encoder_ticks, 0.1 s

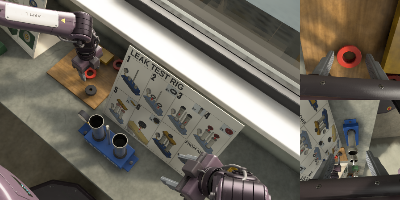R joints -6 105 21 114 -73 50 41, 399 -282 267, 1 59 -81, -100 2 0, 64. L joints 103 27 -126 78 -63 17 52, 565 195 31, 0 0 -100, 100 0 0, 64. Torso joints 699. Base. Camera 196 -275 970, 40 21 -89, 61 -79 10
1980,3238,2288,3341,1212,2611,2515,64,3223,2354,616,2939,1334,2244,2639,64,699,0,0,2048

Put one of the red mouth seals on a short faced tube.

1980,3237,2287,3342,1213,2610,2516,64,3223,2356,616,2942,1334,2242,2640,24,699,0,0,2048
